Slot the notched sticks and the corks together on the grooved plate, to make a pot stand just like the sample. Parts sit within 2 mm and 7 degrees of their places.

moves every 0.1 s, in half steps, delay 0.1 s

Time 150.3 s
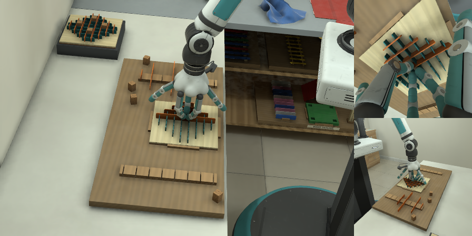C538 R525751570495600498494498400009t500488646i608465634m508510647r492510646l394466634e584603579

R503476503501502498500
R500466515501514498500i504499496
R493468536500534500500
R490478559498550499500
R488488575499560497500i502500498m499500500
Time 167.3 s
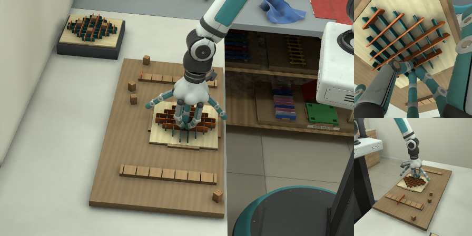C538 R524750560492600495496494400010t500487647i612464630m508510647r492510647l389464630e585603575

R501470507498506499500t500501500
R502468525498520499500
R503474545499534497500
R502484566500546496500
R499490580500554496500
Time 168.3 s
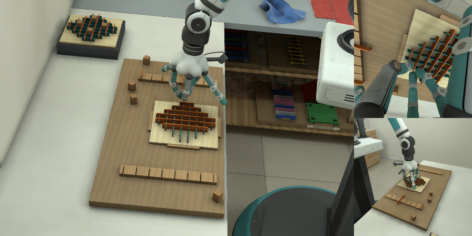C538 R524744587495600498433495426009t500488647i613463629m508510647r492510647l387463629e588599588

R500498591502562496500
R500498591502562496500
R500500591499560497500
R501506585499556497500
R501516574502552496500
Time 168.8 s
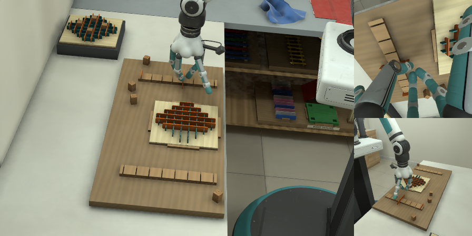C538 R524744612498600499403498474009t500488647i613463629m508510647r492510647l387463629e587601599

R501528550502540496500
R502538527501526498500
R502536510500514500500
R504528502
R502514501
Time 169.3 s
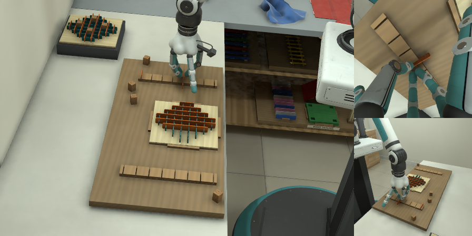C538 R524752623500600500400500506009t500488647i613463629m508510647r492510647l387463629e582607606

hold
hold
Rt500501500m499499500r501499500
Rt500505500m497496500r503496500
Rt500506500m496495500r504495500
Rt500506500m495494501r505494501
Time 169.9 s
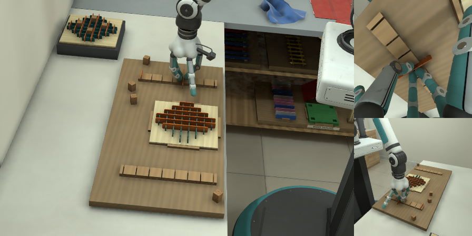C538 R524754623500600500400500506005t500491647i613463629m507509648r493509648l387463629e581608606

Rt500502498m495494500r505495500
Rt500505497i498501502m496496496r504496496l502501502
Rt500505496i496501504l504501504
Ri495502505l505502505
Ri495502504l505501504
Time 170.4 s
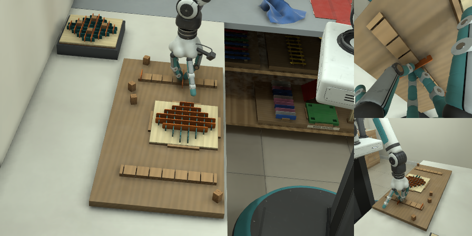C538 R524754623500600500400500506001t500493647i609464633m506507648r494507648l390464632e581608606

Rt500503498l504501503
Ri498501502
R502490501i496501503l504501503
R502480501l504502503
R502466496500494500500i498500501l504502503
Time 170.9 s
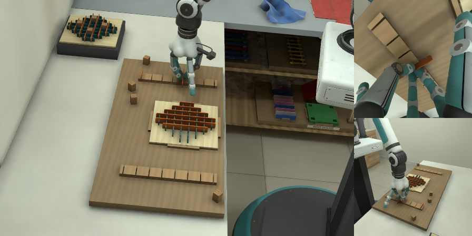C538 R524753623500600500400500506002t500493646i604466637m506507648r494507648l395466636e581608606

R502456490502486501500i499500501l503501502
R502458470501474503500i498501501l503501502
R502468444501460503500i498501501
R502482423501448503500i500500499
R502492408501440503500i499500501
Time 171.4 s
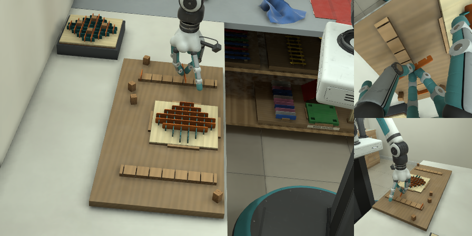C538 R524744615498600501402499482002t500493646i601467639m506507648r494507648l400468639e586602601

R503496401501438503500
R503498399501436503500
R503498399500436504500i499500500
R502498399500436504500i501500499
R503498399500436504500
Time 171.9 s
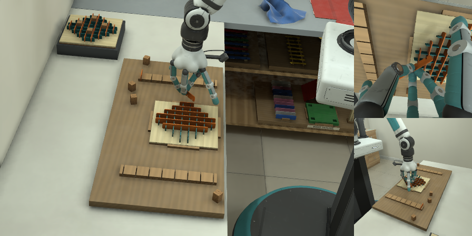C538 R524743588495600501428497431002t500493646i600467640m506507648r494507648l400468639e588599588

R503500399500436504500i499500500
R503498406499440502500
R502498414499444502500
R503500425499452502500
R502504438499460502500
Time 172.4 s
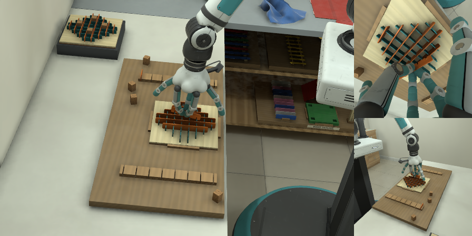C538 R524743562493600498476496403002t500493646i599467639m506507648r494507648l400468639e589599577

R501510457499472502500
R501516477499484502500
R504514491499492502500
R503506499
hold
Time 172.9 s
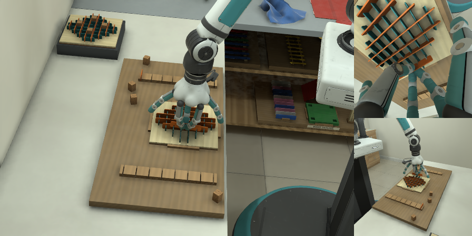C538 R524747554492600497495496400002t500493646i599467639m506507648r494507648l400468639e587601572

hold
hold
R501504503497498501500
R502510505495498502500
R503510503496498500500
R502508501
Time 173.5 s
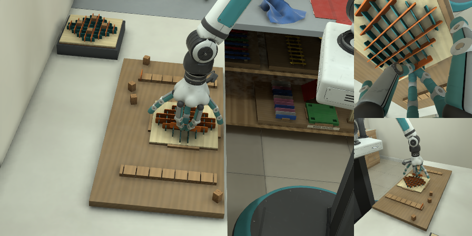C538 R524748554491600495495495400002t500493646i599467639m506507648r494507648l400468639e586602572

R502506501
R504506502
hold
R502502501
hold
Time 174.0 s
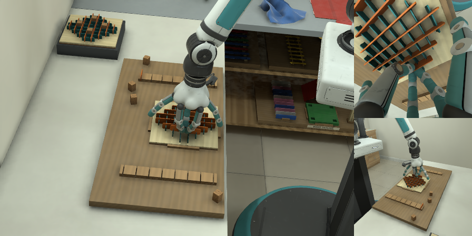C538 R524750554492599494496494400002t500493646i599467639m506507648r494507648l400468639e585603572

hold
hold
Rt500502499m498498498r502498498
Rt500501500m500499500r500499500
Rt500499500m500501500r500501500
Rm500501500r500501500
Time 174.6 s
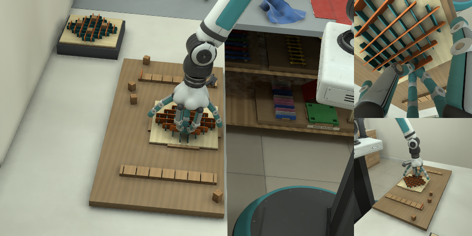C538 R524750554492599494496494400003t500492647i599467639m507508648r493508648l400468639e585603572

Rt500499499m500501499r500501499
Rt500498500m501501500r499501500
Rt500496500m502502500r498502500
Rt500497500i502499499l498499499
Ri508498495m500501499r500501499l493498495
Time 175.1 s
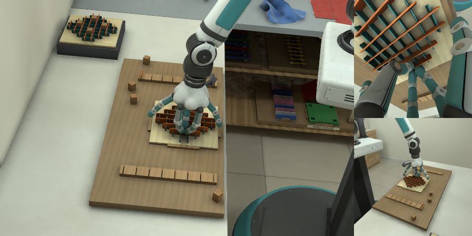C538 R524750554492599494496494400008t500489646i599467639m508510648r492510648l400468639e585603572

Ri509497494l491497493
Ri509497493m499500499r501500499l491497493
Ri507498494l493498494
Rr501500500
Rl498499498
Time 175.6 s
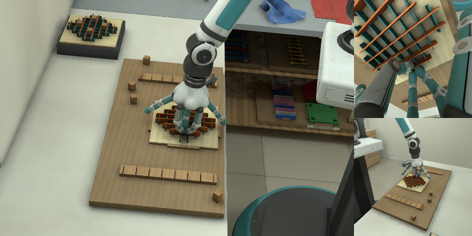C538 R524750554492599494496494400009t500488646i610464631m508510647r492510647l389464631e585603572

hold
R501490503i501500499l499499499
R501474503500502500500m499500500
R496466514500512500500
R488470534499526497500
R476480557499536497500
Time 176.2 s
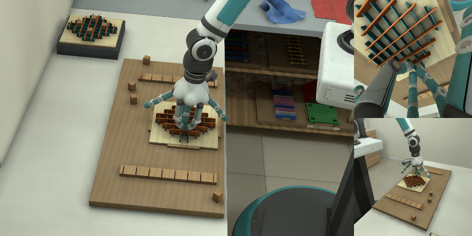C538 R524746555492599494492494400009t500488646i612464629m508510647r493510647l387463629e587601573

R466488575499546497500
R460494589500554496500
R454498598500560496500
R451498605500564496500
R450498607500564496500
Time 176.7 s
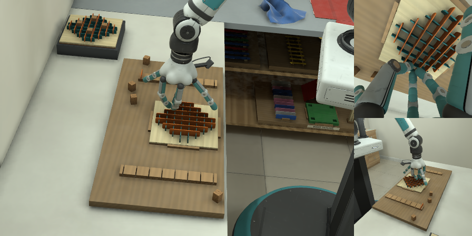C538 R514744575493600497450494414009t500488646i613464629m508510647r492510647l387463629e583603582

R450498609502566496500
R450498609502566496500
R452498608500566496500
R454498604499564497500
R457500597501560498500
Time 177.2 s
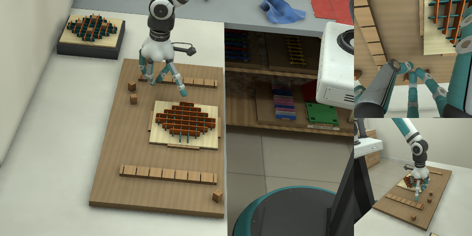C538 R500744604497600499409497458009t500488646i613464629m508510647r492510647l387463629e576612595

R461506588502552496500
R469518567501544498500
R481534544500534500500
R491538522500520500500
R499536508500508500500
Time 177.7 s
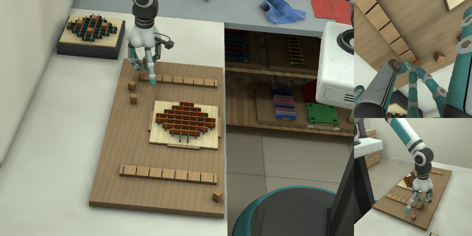C538 R490748624500600500400500502009t500488646i613464629m507510647r492510647l387463629e570624605

R501524503
R502510501
hold
hold
Rt500503501m498497500r503497500
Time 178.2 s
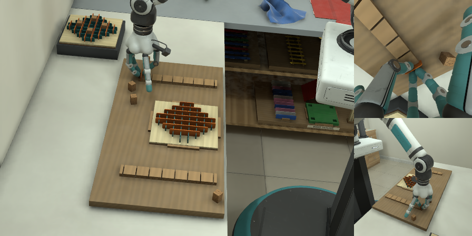C538 R490754625500600500400500506009t500488646i613464629m507510647r492510647l387463629e568628606

Rt500504501m497495500r504495500
Rt500505500m496495499
Rt500506499m495494501r505494501
Rt500503498i499500501m496496499r504496498
Rt500504497i495501504m496496496r504496496l503501503
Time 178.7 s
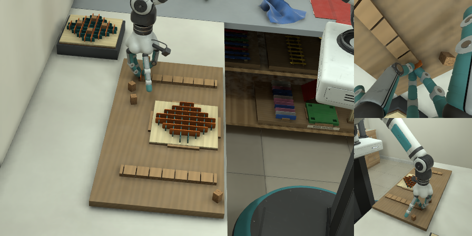C538 R489753625500600500400500506002t500492648i613464629m507507650r494506650l387463629e568628606

Ri494502505r504497494l505502504
Ri494502505l505502505
R502492501i495502504l504502504
R502480501i495502504m496497497l506502504
R503468497500496500500i495502504l503501502
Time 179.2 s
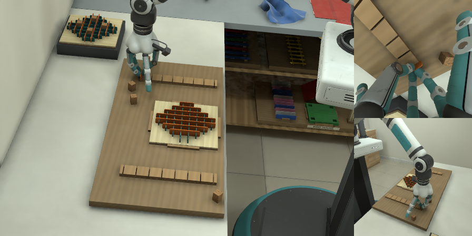C538 R490753625500600500400500506002t500492646i605466635m507507648r494507647l392465634e568627606

R507458494500490500500i495502503
R513458479500482500500
R522466457500470500500
R530478434499460502500i500500501
R537488418499452502500
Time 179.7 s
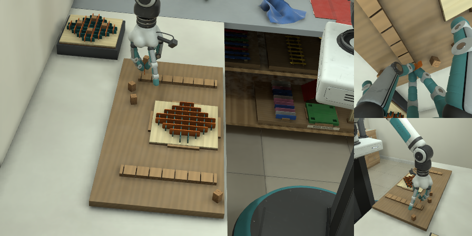C538 R493744618500600500401500488002t500492646i600468639m507507647r494507647l399467639e572620603

R543496408499446502500
R547498398499442502500
R550498393499440502500i501500499
R550498393499438502500i501499499
R550498393499438502500
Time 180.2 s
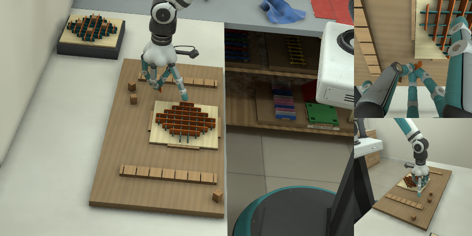C538 R504743592498600499420498440002t500492646i600468639m507507647r494507647l399467639e578609591

R550498393499438502500i499500500
R548498397499440502500
R546498402499444502500
R544498412498448499500
R537498422498454499500
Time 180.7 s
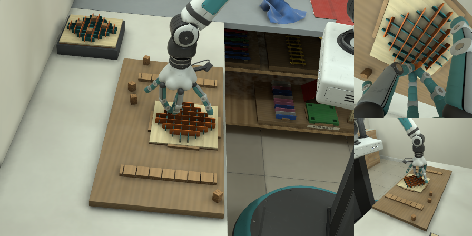C538 R517743564497600498463497407002t500492646i599468639m507507647r494507647l399467639e584603578

R532500435497462501500
R528504444499468502500
R521508461500476500500
R511516479498486499500
R505516493498494499500
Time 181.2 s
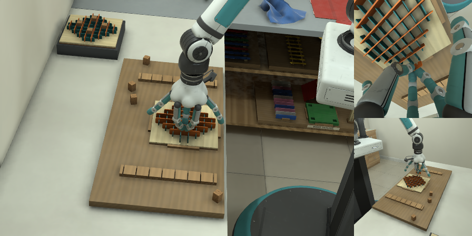C538 R524745549497600497493497400002t500492646i600468639m507507647r494507647l399467639e587602570

hold
hold
hold
R502498501
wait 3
R504504502
R504508502
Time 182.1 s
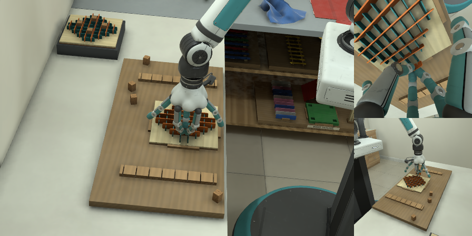C538 R524747549498600496494496400002t500492646i600468639m507507647r494507647l399467639e585604569

R504510502500498500500
R502508501
R502508501
R502506501
R501504503
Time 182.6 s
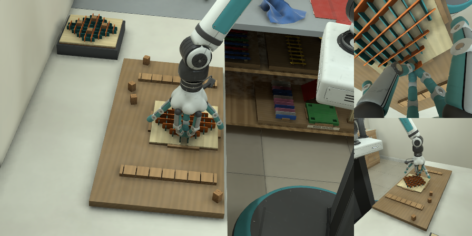C538 R524750549498600496495496400002t500492646i600468639m507507647r494507647l399467639e584605569

R501502503
hold
hold
hold
Rt500502499m498498499r502498499l497499498
Rt500501500m500499500r500499500l499500500
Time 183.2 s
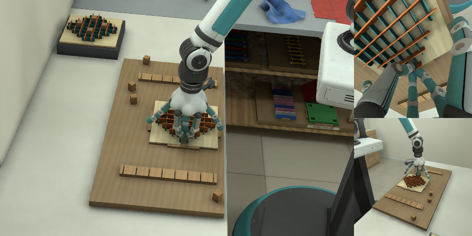C538 R524751549498600496495496400002t500492646i600468639m507507647r494507647l399467639e583606569

Rt500499500m500501500r500501500
Rm500501500r500501500
Rt500499499m501501499r500501499l501500501
Rt500498499m501501499r499501499l501500500
Rt500497500m501502500r499502500l501500501
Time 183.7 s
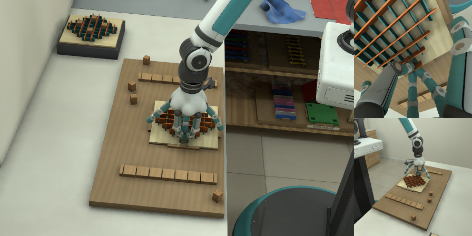C538 R524751549498600496495496400005t500491646i600468639m508508648r493508647l399467639e583606569

Ri501500499m501502500r499502500l499500499
Ri507498495m500501500l494498496
Ri509497494l489496491
Ri510497493m499500499r501500499l491497493
Ri507498494
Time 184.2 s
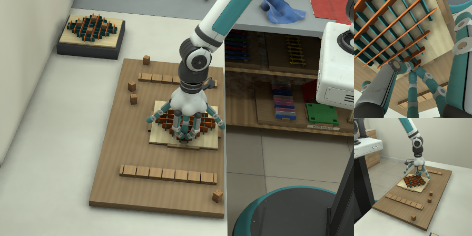C538 R524751549498600496495496400009t500488646i607465634m509510647r492510647l397467638e583606569

hold
R502490501t500496500m501503500r498503500l496499497
R502478501t500493500i502499498m503506500r496506500l496499497
R505466493500498500500t500490500m505508500r494508500l496499497
R510462482500494500500t500491500m506508500r494508500l496499496
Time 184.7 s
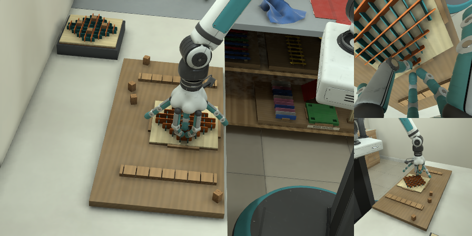C538 R524748549498600496495496400016t500483646i612464629m509513646r491513646l392465634e584605569

R517468464500490500500l496499496
R523478445503486499500l496499496
R529488427503482499500
R533496416501480498500l499499499
R536498409500480500500
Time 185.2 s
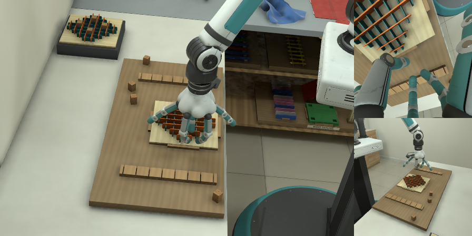C538 R529742535499600498508498400032t500476646i613463629m514520646r486519646l387464629e590601564

R538498405502480501500
R538498405503478499500
R536498411501478498500
R532498418500482500500
R530498428500484500500
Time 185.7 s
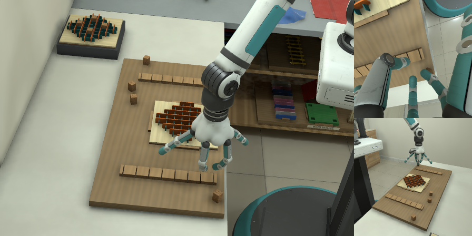C538 R538742510499600500527500404033t500476646i613463629m515520646r486520646l387463629e594603552

R526500437500486500500
R523504447500488500500
R516508461501490498500
R509514478
R505514493498498499500
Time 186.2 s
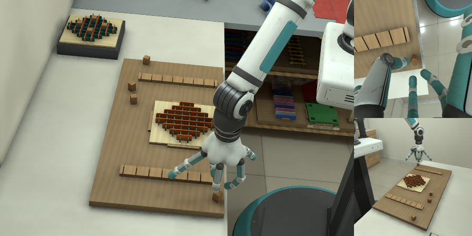C538 R544744496500600501537501407033t500476646i613463629m515520646r485520646l387463629e596607543

R503506499
hold
hold
R501506503
R499516502
R499522502
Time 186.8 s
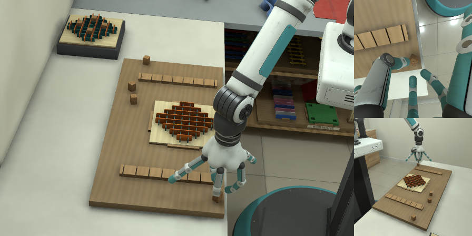C538 R544746495500600500538500407033t500476646i613463629m515520646r485520646l387463629e596608542

R501524503
R501522503
R502520501
R502514501
R504508502
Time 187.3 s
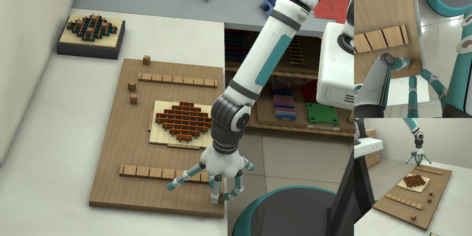C538 R544752495500600500538500407033t500476646i613463629m515520646r485520646l387463629e593612540

hold
hold
hold
Rt500503500m498498500r502498500
Rt500505500m497497500r503497500
Rm497497500
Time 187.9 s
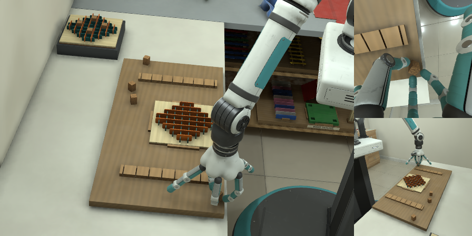C538 R544754495500600500538500407030t500477646i613463629m514519646r486519646l387463629e593613540

Rt500505500m497496500r502497500
Rt500505500m498496500r502496500
Rm498496500r502496500
Rt500505500m497496500r503496500
Rt500499500m500500499r503496500
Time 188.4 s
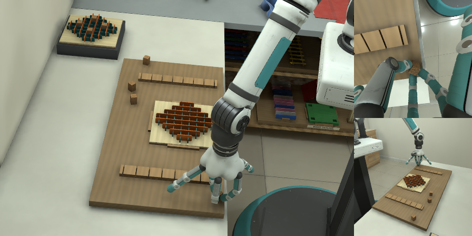C538 R544754495500600500538500407019t500484647i613463629m511515647r489514646l387463629e593613540

Rm500500499r503496500
R502500501t500502499m499498499r501500500
Rt500507498i498501502m497496499r502498498l502501502
Rt500508497i495502504m496494498r502498498l506502505
R501490503i494502505m496494497
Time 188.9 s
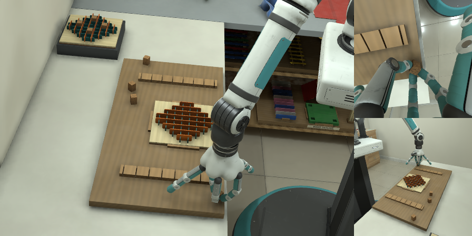C538 R544754495500600500538500407015t500485647i612464630m510515647r492511646l388463630e593613540

R501474503i494502505l506502505
R502456505500510500500i495502504m496493496l506502505
R501444513502530496500i494502504l506502505
R498446532502548494500t500505498i494502504l506502504
R495460552501560492500m497494497l506502504
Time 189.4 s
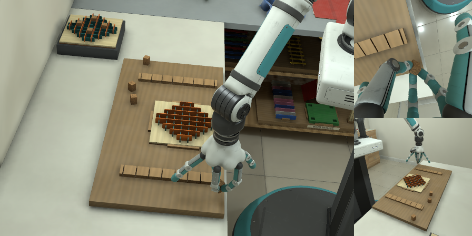C538 R544745497502600500524500403014t500486647i603467636m510515647r492511646l397466637e595608543

R493476569502564490500
R492488575502566490500t500505497i497501502m496493497r502499499l504502503
R493496578502566490500
R493498578503568493500i497501502m496493496
R493498578503568493500
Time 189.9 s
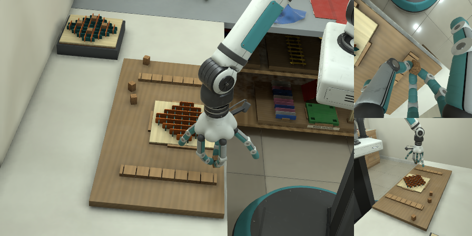C538 R542740515510599498464502407014t500485647i599468639m510514647r492511646l403469642e594603553

R493498578502566490500i497501502r502500499
R493498578502566490500
R493498579504566491500
R493498578503566493500
R495498578503566493500
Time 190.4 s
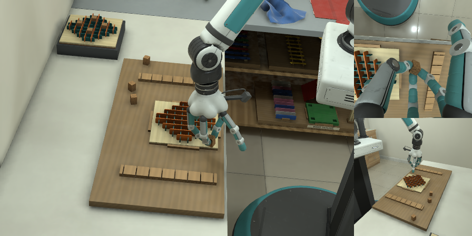C538 R539740536516599493417509445014t500485647i596469641m510514647r492511646l404469642e591601564

R495498578503566493500
R493498578502566490500
R493498578502566490500
R493498578503566493500
R495500574503564493500
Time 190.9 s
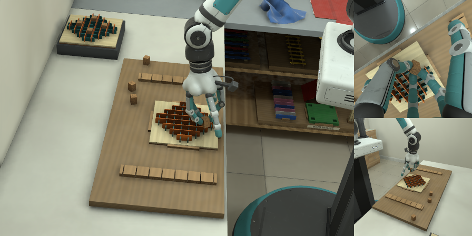C538 R537740556517597484402518504014t500485647i596469641m510514647r492511646l404469642e589599576

R497502568503558493500
R497508553502544494500
R498516530502526496500
R502518512501510498500t500504498r502501500l499499499
Ri502499499m497495497r501501500l498499498
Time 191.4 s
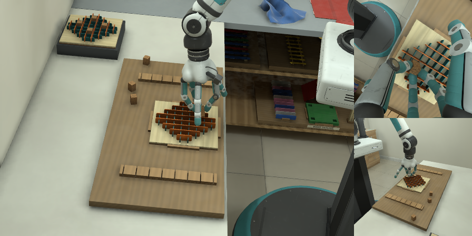C538 R536743569515597480412522542014t500485647i596469641m510514647r492511646l404469642e587600584

Ri503499498l497499498
R502498501499500502500i504499498m497494497r501500500l497499498
Rt500503499i503499498l497499498
hold
hold
